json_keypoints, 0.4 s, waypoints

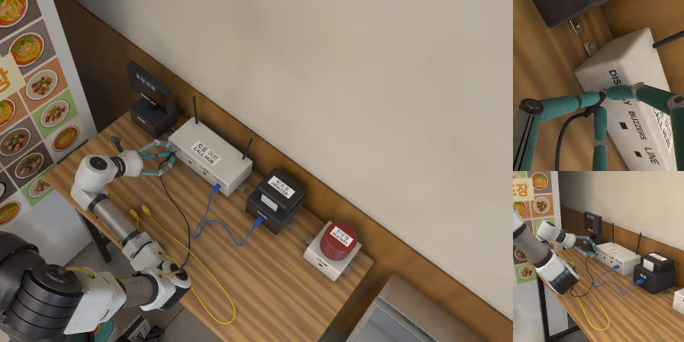R 601 -37 51, 80 -22 -56, 12 -85 51, 13, tips 0 -6 203, 16 8 199, -12 10 205. Base. Camera -18 -569 1335, 48 18 -86, 49 -86 10
{"arm": {"points": [504.9, -10.5, 117.7, 599.0, -22.7, 42.4, 602.9, -51.0, 59.2], "thumb": [0.0, -5.6, 202.7], "index": [15.6, 8.4, 199.5], "middle": [-12.2, 9.8, 204.6]}, "base": [0.0, 0.0, 0.000]}

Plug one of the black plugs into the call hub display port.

{"arm": {"points": [508.2, -11.3, 116.5, 602.7, -25.9, 42.7, 605.9, -49.2, 56.5], "thumb": [0.0, -3.2, 201.9], "index": [15.6, 8.3, 199.5], "middle": [-8.2, 5.1, 202.9]}}
